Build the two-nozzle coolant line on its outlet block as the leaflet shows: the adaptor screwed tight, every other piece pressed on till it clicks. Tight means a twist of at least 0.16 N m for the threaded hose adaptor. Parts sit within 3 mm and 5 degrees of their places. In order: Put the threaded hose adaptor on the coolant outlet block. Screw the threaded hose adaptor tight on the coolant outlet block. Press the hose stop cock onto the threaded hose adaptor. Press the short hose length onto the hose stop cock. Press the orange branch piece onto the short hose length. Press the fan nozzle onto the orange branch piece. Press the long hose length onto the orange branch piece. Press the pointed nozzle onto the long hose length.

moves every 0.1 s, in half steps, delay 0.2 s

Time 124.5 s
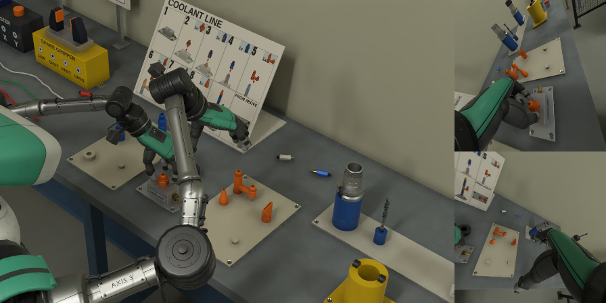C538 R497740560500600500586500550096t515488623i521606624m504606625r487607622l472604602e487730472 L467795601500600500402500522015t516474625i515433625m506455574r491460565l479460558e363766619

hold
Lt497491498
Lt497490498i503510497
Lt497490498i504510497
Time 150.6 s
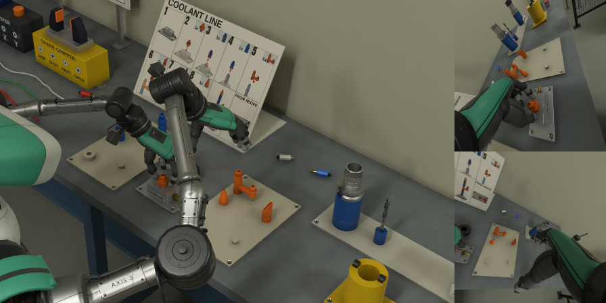C538 R497740560500600500586500550096t515488623i521606624m504606625r487607622l472604602e487730472 L467795601500600500402500522016t510475625i520431626m507457570r490460564l478460557e363766619

Lt502487498i501513498
Lt499488498
Lt498489498i503512498
Lt497488497i504512497
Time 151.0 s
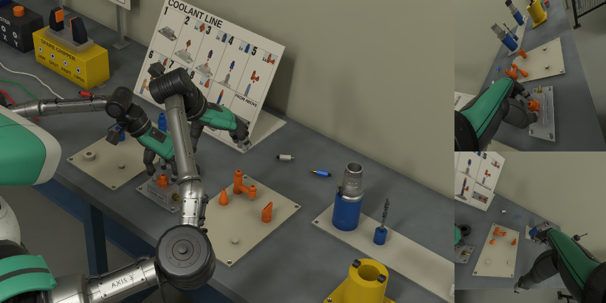C538 R497740560500600500586500550096t515488623i521606624m504606625r487607622l472604602e487730472 L467795601500600500402500522013t514473624i515434626m507457570r490460564l478460557e363766619

Lt496487498i505512497
Lt496486498i505513497
Lt497485498i504513497
Lt499485498i503514497
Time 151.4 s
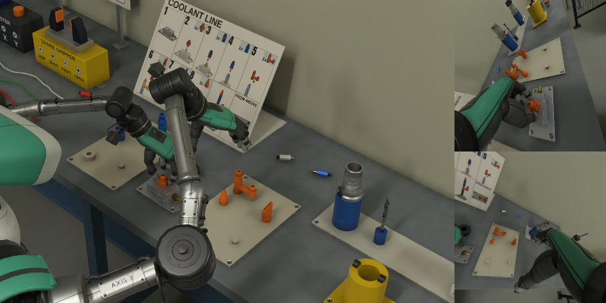C538 R497740560500600500586500550096t515488623i521606624m504606625r487607622l472604602e487730472 L467795601500600500402500522012t510473625i519435626m507457570r490460564l478460557e363766619

Lt500486498
Lt502487498i500513496
Lt497499500i504501499
Lt496502500i505499500
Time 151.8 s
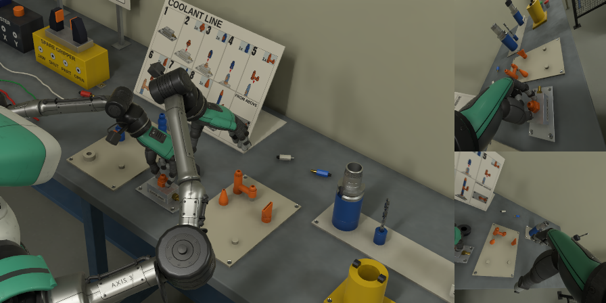C538 R497740560500600500586500550096t515488623i521606624m504606625r487607622l472604602e487730472 L467795600500600500402500522004t502467625i527439626m507457570r490460564l478460557e363766619

Lt497504500i503497500
L500500500t502506500i497494500
Lt510508500i490492500
Lt515508500i486493500
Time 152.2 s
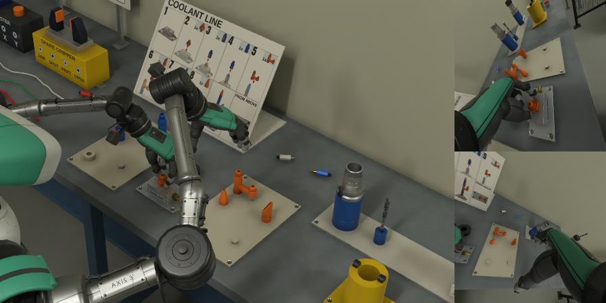C538 R497740560500600500586500550096t515488623i521606624m504606625r487607622l472604602e487730472 L467796601500600500402500522005t498468624i532439626m507457570r490460564l478460557e363766619

Lt513504500i487497500
Lt508498499i493503499
Lt503491499i498509499
Lt502487498i501513498
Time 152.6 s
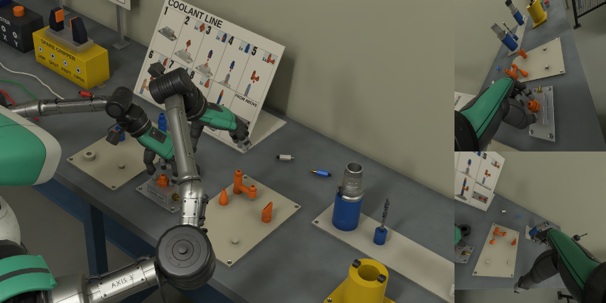C538 R497740560500600500586500550096t515488623i521606624m504606625r487607622l472604602e487730472 L467796601500600500402500522017t512476625i518430626m507457570r490460564l478460557e363766619

Lt499488498
Lt498489497i502512497
Lt497488497i503512497
Lt497488498i505512497
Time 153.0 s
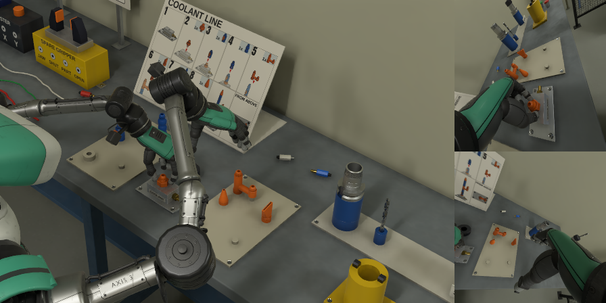C538 R497740561500600500586500550096t515488623i521606624m504606625r487607622l472604602e487730472 L467796601500600500402500522013t514473625i515434626m507457570r490460564l478460557e363766619

Lt496487498i505513497
Lt497486498i505513497
Lt498485498i503514497
Lt500485499i502514497
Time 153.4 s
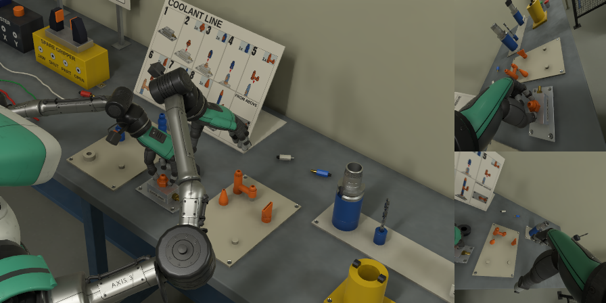C538 R497740560500600500586500550096t515488623i521606624m504606625r487607622l472604602e487730472 L467796601500600500402500522010t507471625i522435626m507457570r490460564l478460557e363766619

Lt501486499
Lt497498500i503502500
Lt496502500i504499500
Lt496503500i504498500
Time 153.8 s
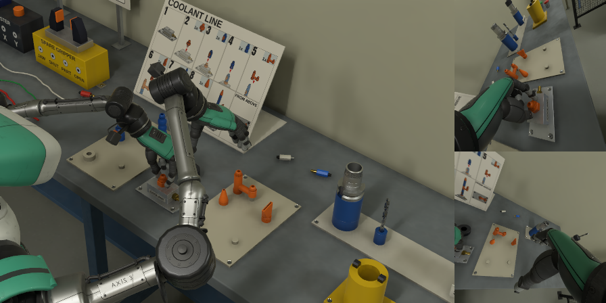C538 R497740560500600500586500550096t515488623i521606624m504606625r487607622l472604602e487730472 L467795600500600500402500522003t501466625i528440626m507457570r490460564l478460557e363766619

Lt500505499i499496499
Lt507507500i492493500
Lt514508500i487492500
Lt515507500i486494500
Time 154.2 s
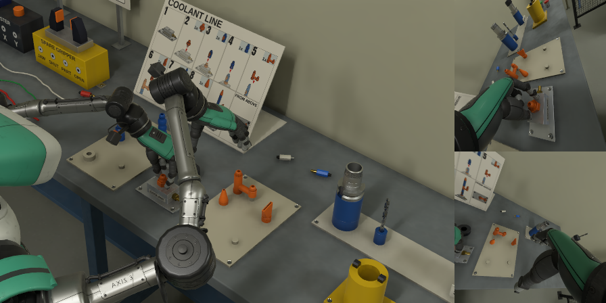C538 R497740560500600500586500550096t515488623i521606624m504606625r487607622l472604602e487730472 L467796601500600500402500522007t498469625i531437626m507457570r490460564l478460557e363766619

Lt510501499i491500499
Lt505494499i497507499
Lt502488498i500512498
Lt499488498i501513498
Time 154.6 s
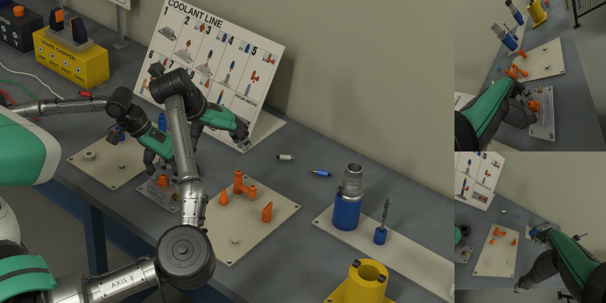C538 R497740560500600500586500550096t515488623i521606624m504606625r487607622l472604602e487730472 L467796601500600500402500522016t514475624i516431626m507457570r490460564l478460557e363766619

Lt498488498i502512498
Li503512497
Lt497488498i504512497
Lt497487497i505512496
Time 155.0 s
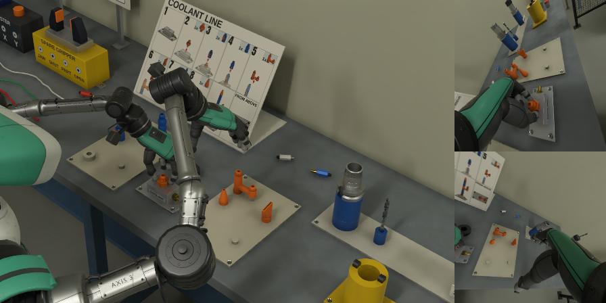C538 R497740560500600500586500550096t515488623i521606624m504606625r487607622l472604602e487730472 L467796601500600500402500522013t514473625i515434626m507457570r490460564l478460557e363766619

Lt497486498i505513497
Lt497485498i504513497
Lt499485498i502514497
Li500513497
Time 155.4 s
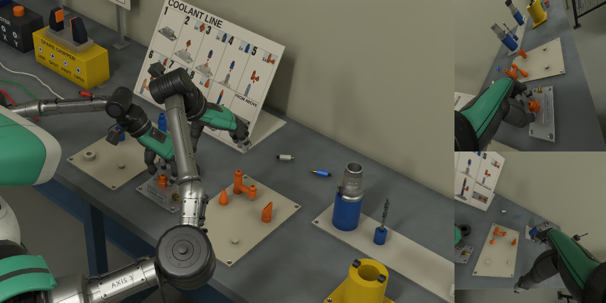C538 R497740560500600500586500550096t515488623i521606624m504606625r487607622l472604602e487730472 L467796601500600500402500522010t507471624i522436626m507457570r490460564l478460557e363766619

Lt497497500i503503500
Lt496500500i503501499
Lt495501500i505499499
Lt498503500i502497500
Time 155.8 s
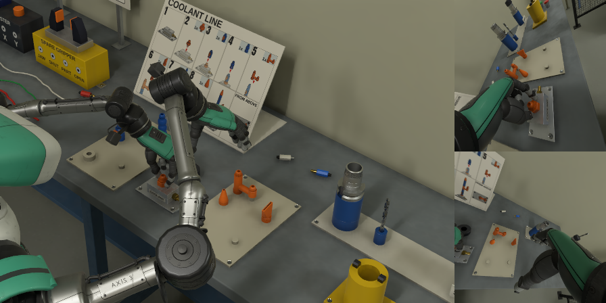C538 R497740560500600500586500550096t515488623i521606624m504606625r487607622l472604602e487730472 L467795600500600500402500522004t501467625i529439626m507457570r490460564l478460557e363766619

Lt504506500i496494500
Lt512508500i489492500
Lt515507500i485494500
Lt512503500i488498500
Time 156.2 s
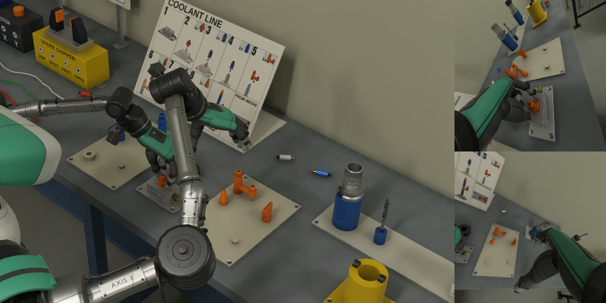C538 R497740560500600500586500550096t515488623i521606624m504606625r487607622l472604602e487730472 L467796601500600500402500522010t500471625i529435626m507457570r490460564l478460557e363766619

L500500500t507497499i494504499
Lt503490498i499511498
Lt501487498i501513498
Lt499488498i502512498
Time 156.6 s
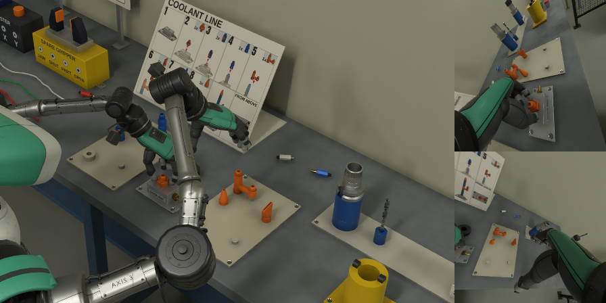C538 R497740560500600500586500550096t515488623i521606624m504606625r487607622l472604602e487730472 L467796601500600500402500522016t514475625i515431626m507457570r490460564l478460557e363766619

Lt498489498
Lt497488497i504512497
Lt497488498i505513497
Lt496487498i505513497
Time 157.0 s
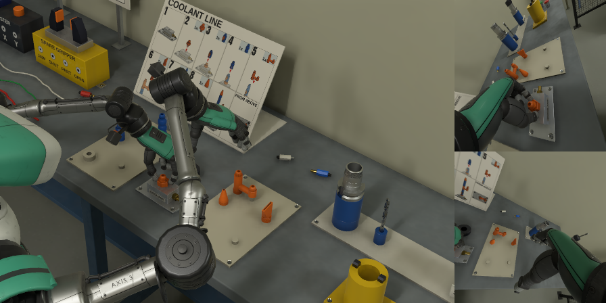C538 R497740560500600500586500550096t515488623i521606624m504606625r487607622l472604602e487730472 L467796601500600500402500522012t513472625i516434626m507457570r490460564l478460557e363766619

Lt497486498i504514497
Lt499486498i503514497
Lt501486499i502514497
Lt502487499i500514497
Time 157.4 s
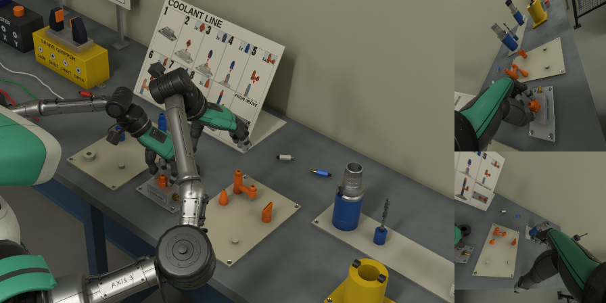C538 R497740560500600500586500550096t515488623i521606624m504606625r487607622l472604602e487730472 L467796601500600500402500522007t504469624i524436626m507457570r490460564l478460557e363766619

Lt498499500i503503499
Lt497502500i504500499
Lt498504500i503498499
Lt502506500i498496500
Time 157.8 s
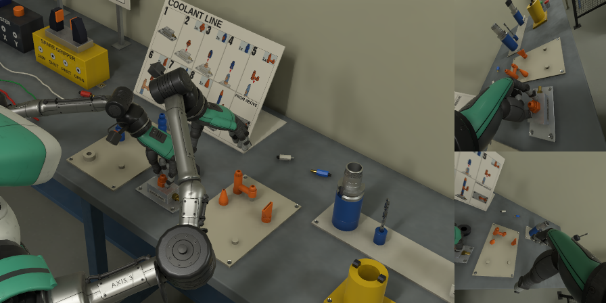C538 R497740560500600500586500550096t515488623i521606624m504606625r487607622l472604602e487730472 L467796601500600500402500522002t499465624i530439627m507457570r490460564l478460557e363766619

Lt508508500i491493500
Lt514508500i486493500
Lt514506500i487495500
Lt509500500i492501500
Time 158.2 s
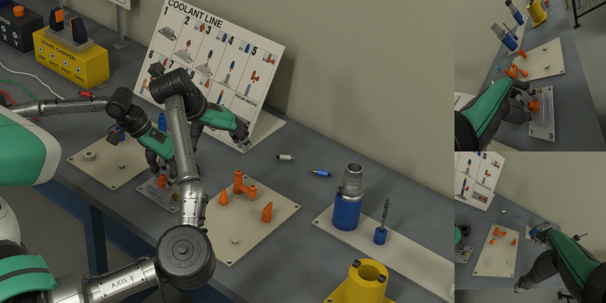C538 R497740560500600500586500550096t515488623i521606624m504606625r487607622l472604602e487730472 L467796601500600500402500522010t501471624i528435626m507457570r490460564l478460557e363766619

Lt504492499i497508499
Lt502487498i500513498
Lt499488498i502513498
Lt498489498i502512497
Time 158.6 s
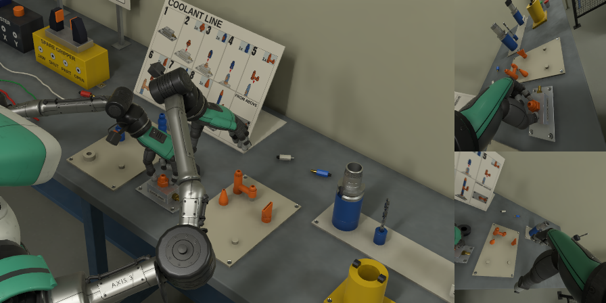C538 R497740560500600500586500550096t515488623i521606624m504606625r487607622l472604602e487730472 L467796601500600500402500522014t514474624i515432626m507457570r490460564l478460557e363766619

Li503512497
Lt497488497i504512496
Lt496487498i505512497
Lt496486498i505513497
Lt497486498i504514497
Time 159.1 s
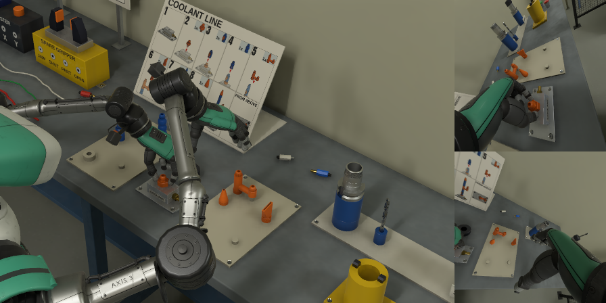C538 R497740560500600500586500550096t515488623i521606624m504606625r487607622l472604602e487730472 L467796601500600500402500522012t512472625i518434626m507457570r490460564l478460557e363766619

Lt498486498i502514497
Lt499486498i500514496
Lt495497500i502503500
Lt495501500i503500500
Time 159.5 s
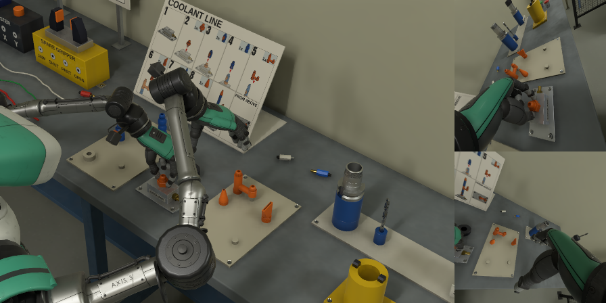C538 R497740560500600500586500550096t515488623i521606624m504606625r487607622l472604602e487730472 L467796601500600500402500522005t503467625i528438626m507457570r490460564l478460557e363766619

Lt496503500i504499500
Lt499505500i501497500
Lt506507500i495493500
Lt513508500i488492500
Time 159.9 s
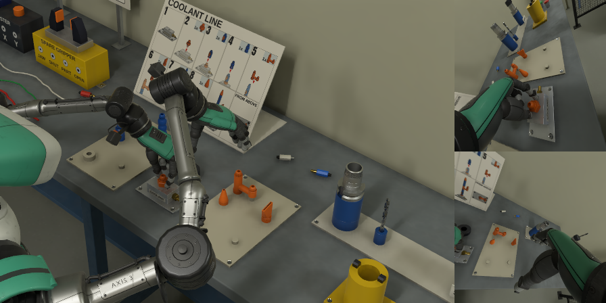C538 R497740560500600500586500550096t515488623i521606624m504606625r487607622l472604602e487730472 L467796601500600500402500522004t498467625i531439626m507457570r490460564l478460557e363766619

Lt515507499i485494499
Lt511502499i490499499
Lt505495499i495506499
Lt502489499i499511499
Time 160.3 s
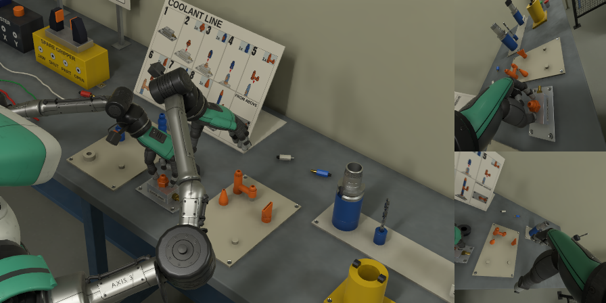C538 R497740560500600500586500550096t515488623i521606624m504606625r487607622l472604602e487730472 L467796601500600500402500522017t512476624i518430626m507457570r490460564l478460557e363766619

Lt501488498i500512498
Lt499490498i502511498
Lt498490498
Lt497490498i504510497
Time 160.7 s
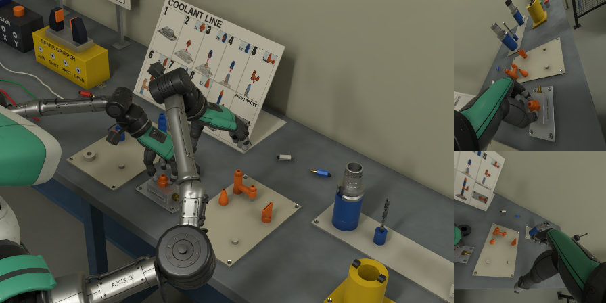C538 R497740560500600500586500550096t515488623i521606624m504606625r487607622l472604602e487730472 L467796601500600500402500522011t515472624i515435626m507457570r490460564l478460557e363766619

Lt496489498i505511497
Lt495488498i505511497
Lt496487498i504512497
Lt497486498i503513497
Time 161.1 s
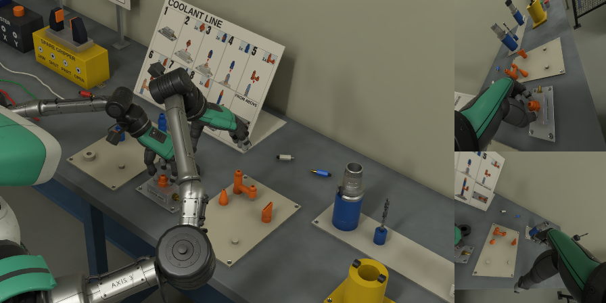C538 R497740560500600500586500550096t515488623i521606624m504606625r487607622l472604602e487730472 L467796601500600500402500522010t511471625i519436626m507457570r490460564l478460557e363766619

Li502513497
Lt501487499
Lt496500500i503501500
Lt494503500i504498500
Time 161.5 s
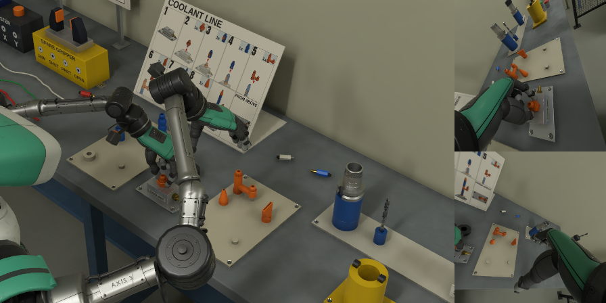C538 R497740560500600500586500550096t515488623i521606624m504606625r487607622l472604602e487730472 L467796601500600500402500522003t503466624i528440626m507457570r490460564l478460557e363766619

L500502500t496504500i502497500
Lt502507500i497494500
Lt510508500i490492500
Lt515508500i486493500
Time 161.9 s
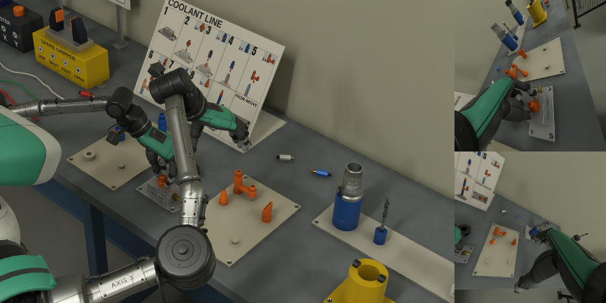C538 R497740560500600500586500550096t515488623i521606624m504606625r487607622l472604602e487730472 L467796601500600500402500522005t497468625i532439626m507457570r490460564l478460557e363766619

Lt513504500i488497500
Lt508498499i493503499
Lt503491498i498509498
Lt502487498i501512498
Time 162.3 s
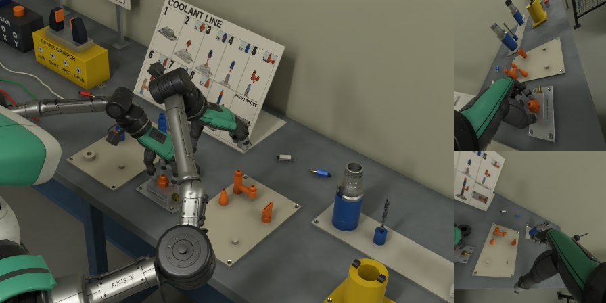C538 R497740560500600500586500550096t515488623i521606624m504606625r487607622l472604602e487730472 L467796601500600500402500522017t513476625i517431626m507457570r490460564l478460557e363766619

Lt499489498i502511498
Lt498490498
Lt497490498i503510498
Lt496489497i504511497
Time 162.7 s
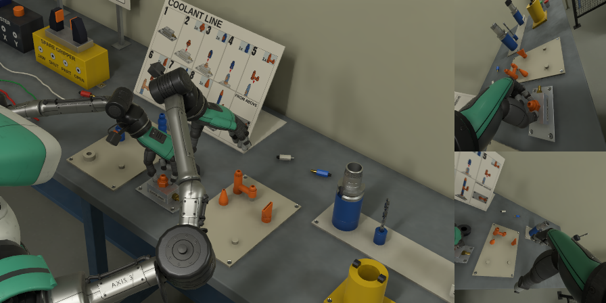C538 R497740560500600500586500550096t515488623i521606624m504606625r487607622l472604602e487730472 L467796601500600500402500522011t515472624i516435626m507457570r490460564l478460557e363766619

Lt496488498i505511497
Lt496487498i504512497
Lt497486498i503512497
Lt499486498i502513497
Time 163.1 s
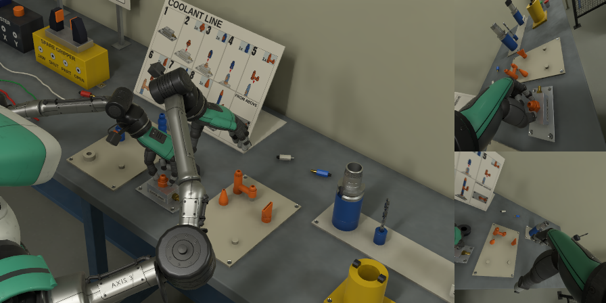C538 R497740560500600500586500550096t515488623i521606624m504606625r487607622l472604602e487730472 L467796601500600500402500522009t509471624i521436626m507457570r490460564l478460557e363766619

Lt500487498
Lt496498500i503502500
Lt495502500i504499500
Lt495503500i504498500
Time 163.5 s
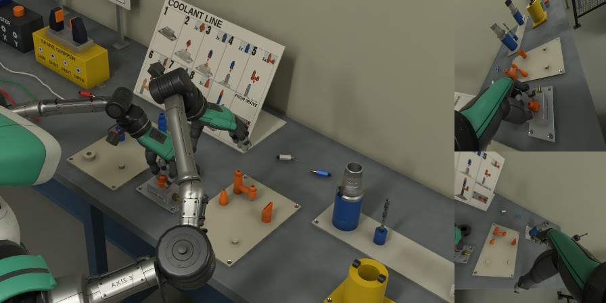C538 R497740560500600500586500550096t515488623i521606624m504606625r487607622l472604602e487730472 L467796600500600500402500522002t502466624i528440626m507457570r490460564l478460557e363766619

Lt500505500i500495500
Lt507508500i493492500
Lt514508500i487492500
Lt515506500i486495500
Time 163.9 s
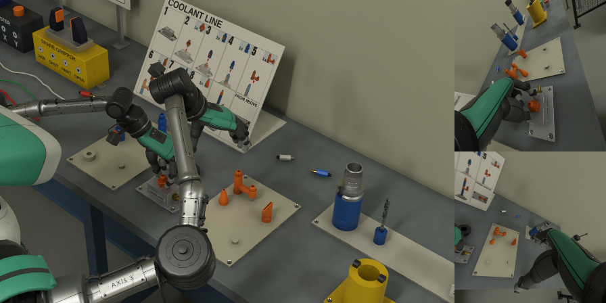C538 R497740560500600500586500550096t515488623i521606624m504606625r487607622l472604602e487730472 L467796601500600500402500522006t497469624i532438626m507457570r490460564l478460557e363766619

Lt510501500i491500500
Lt505494499i496507499
Lt502488498i500512498
Lt499488498i501512498
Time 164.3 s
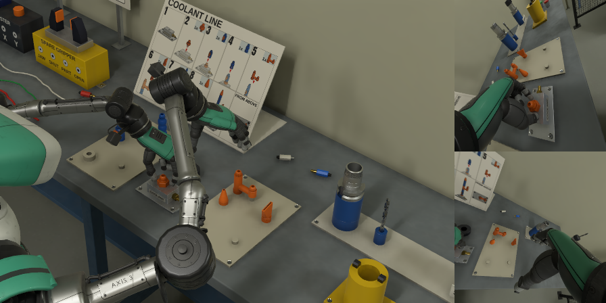C538 R497740560500600500586500550096t515488623i521606624m504606625r487607622l472604602e487730472 L467796601500600500402500522017t514476625i516430626m507457570r490460564l478460557e363766619

Lt498489498
Lt497489498i503510498
Lt497489498i504511497
Lt496488498i505511497
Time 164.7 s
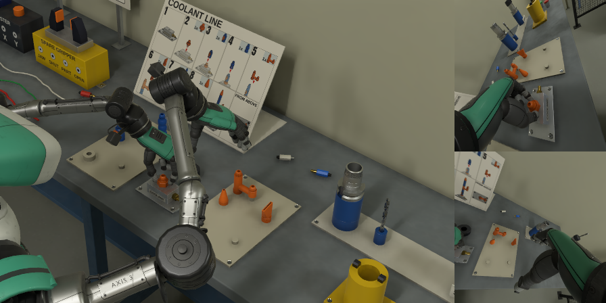C538 R497740560500600500586500550096t515488623i521606624m504606625r487607622l472604602e487730472 L467796601500600500402500522011t514472625i516435626m507457570r490460564l478460557e363766619

Lt496487498i504512497
Lt497486498i504512497
Lt498486498i502513497
Lt499486498i501513497
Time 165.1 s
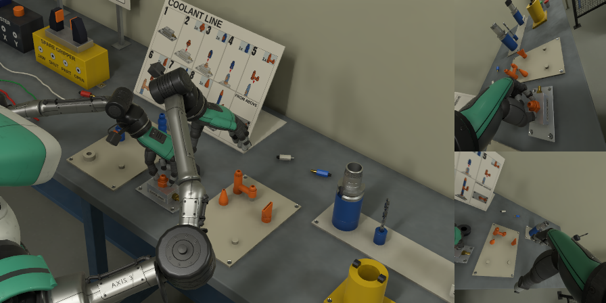C538 R497740560500600500586500550096t515488623i521606624m504606625r487607622l472604602e487730472 L467796601500600500402500522008t507470625i523437626m507457570r490460564l478460557e363766619

Lt494497499i503504499
Lt493499499i504501499
Lt492500499i504499499
Lt497502500i502498500
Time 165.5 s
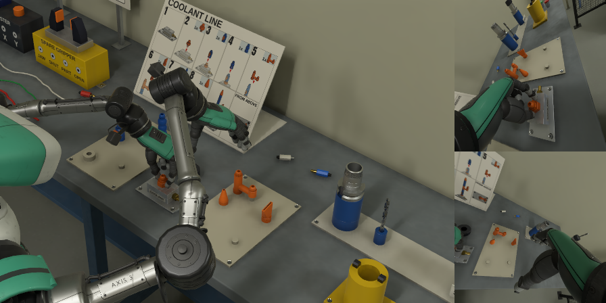C538 R497740560500600500586500550096t515488623i521606624m504606625r487607622l472604602e487730472 L467796601500600500402500522005t504468625i529439626m507457570r490460564l478460557e363766619

Lt504506500i496494500
Lt512508500i489492500
Lt515507500i485493500
Lt512503499i488498500
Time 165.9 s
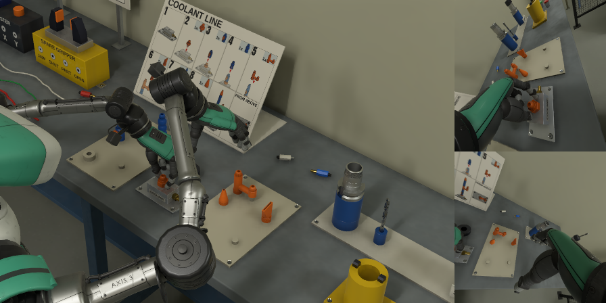C538 R497740560500600500586500550096t515488623i521606624m504606625r487607622l472604602e487730472 L467796601500600500402500522008t499470625i531436626m507457570r490460564l478460557e363766619

Lt507496499i494505499
Lt503490498i499511498
Lt501488498i501513498
Lt499489498i502512498
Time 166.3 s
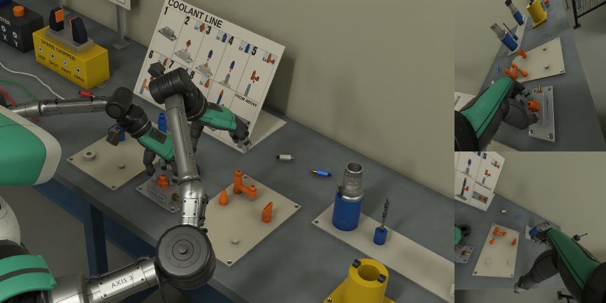C538 R497740560500600500586500550096t515488623i521606624m504606625r487607622l472604602e487730472 L467796601500600500402500522015t514474624i515432625m507457570r490460564l478460557e363766619

Lt498489498i503512498
Lt497488498i504512497
Lt496488498i504512497
Lt496487498i504513497
Lt496487498i504513497
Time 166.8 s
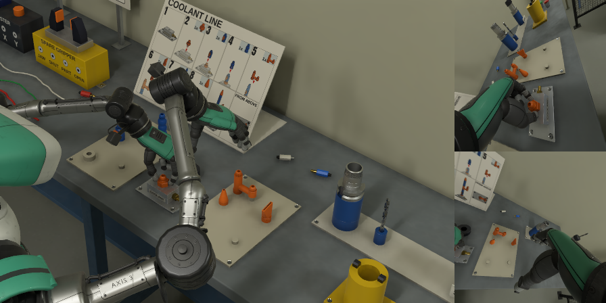C538 R497740560500600500586500550096t515488623i521606624m504606625r487607622l472604602e487730472 L467796601500600500402500522011t512472625i518434626m507457570r490460564l478460557e363766619

Lt497486498i504513497
Lt498486498i503513497
Li500513497
Lt493497499i503502500
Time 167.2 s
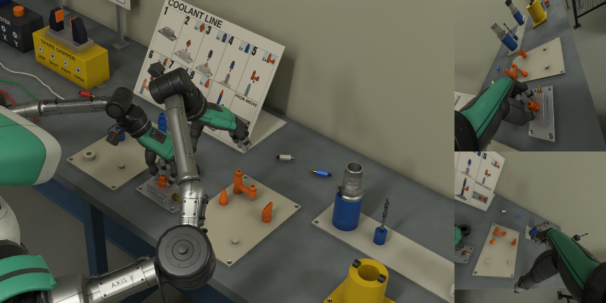C538 R497740560500600500586500550096t515488623i521606624m504606625r487607622l472604602e487730472 L467796601500600500402500522007t507469625i526438626m507457570r490460564l478460557e363766619

Lt491500499i504500500
Li504499499
Lt500504499i499496499
Lt509507500i492492500
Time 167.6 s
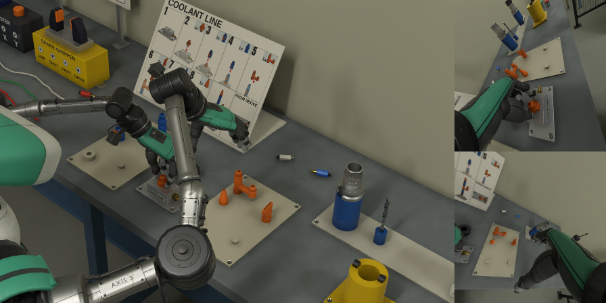C538 R497740560500600500586500550096t515488623i521606624m504606625r487607622l472604602e487730472 L467796601500600500402500522005t500468625i530439626m507457570r490460564l478460557e363766619

Lt514508500i486492500
Lt514506500i486495500
Lt509500499i492502499
Lt504492499i497508499
